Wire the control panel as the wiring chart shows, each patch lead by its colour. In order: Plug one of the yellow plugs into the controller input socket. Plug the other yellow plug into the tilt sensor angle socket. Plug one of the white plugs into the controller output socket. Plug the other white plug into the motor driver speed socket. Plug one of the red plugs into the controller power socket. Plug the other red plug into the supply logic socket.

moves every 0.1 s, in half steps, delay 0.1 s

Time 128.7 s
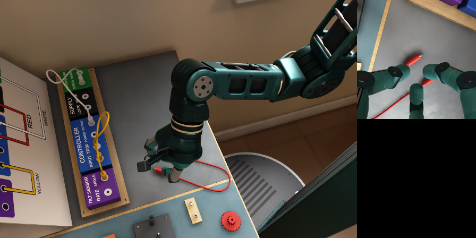C558 R503669322477597508485488598020t500482653i516509653m484509652e576622353

R501536506503498501500
R501544506
R500540504501498502500
R499534503
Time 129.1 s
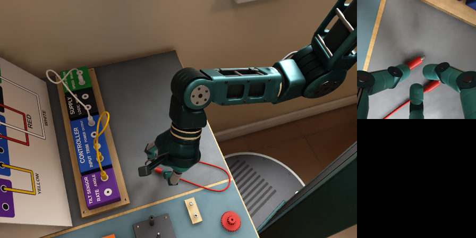C558 R503677324477597509484487598020t500482653i516509653m484509652e577622353

R500528500
R500526500501500502500
R500520500
R500514500
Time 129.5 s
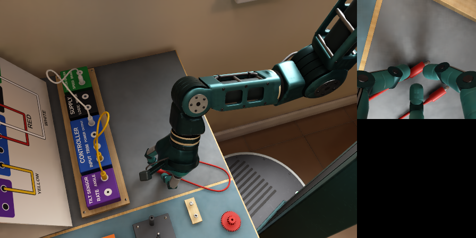C558 R503683324476597509484486598020t500482653i516509653m484509652e577623353

R500508500
R502508499
hold
R503508501
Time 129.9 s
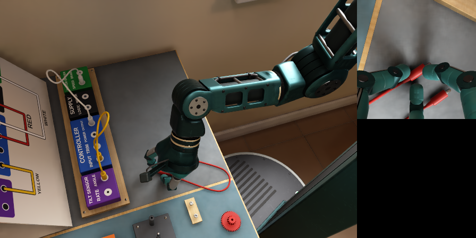C558 R502684323475596509484486598020t500482653i515509652m484509652e577622353

hold
hold
R499508503i501501501
R497508504
R497508504
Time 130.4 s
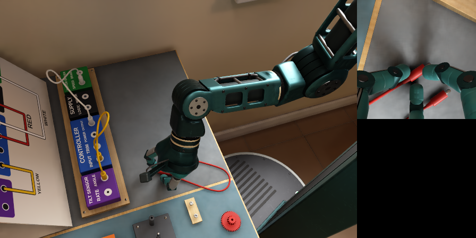C558 R502684324474596509484486598020t500482653i515509652m484509652e577623353

R499508503i501501502
R498504501i500500501
Ri500500501
hold
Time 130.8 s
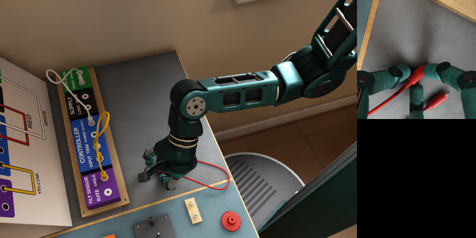C558 R501685324475596509484486598020t500482653i517510653m484509652e577622353

hold
hold
R501504502502500504500t500505500i499500500m504497500
R501506502503500510500
